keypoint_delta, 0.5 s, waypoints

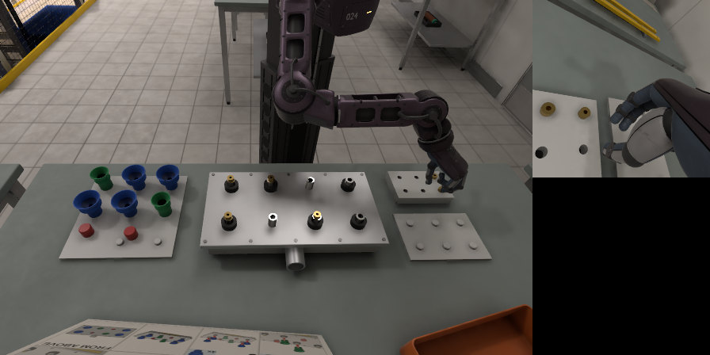R 417 511 456, 0 100 0, 84 0 -55, 21, tips 12 22 105, 20 56 105, 6 56 105, -8 34 55, -18 33 50. Base. Camera 583, 2 74 67, 100 -3 0

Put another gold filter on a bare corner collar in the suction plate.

R535512514502500498502500498t500500500i500500500m500499500r500500500l500500500 B500500500
